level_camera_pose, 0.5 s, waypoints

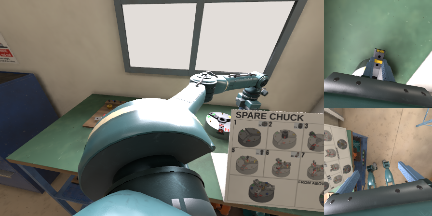R 451 156 -81, 0 100 0, 18 0 -98, 110. L 412 418 533, 1 100 1, 5 1 -100, 22. Base. Head 80 34. Camera 489, 0 56 83, 100 0 0
R613539230500600500518500402110 L603605383501600501505501400022 B500500500 E500500

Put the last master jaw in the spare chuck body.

L602604383501600500510500400013
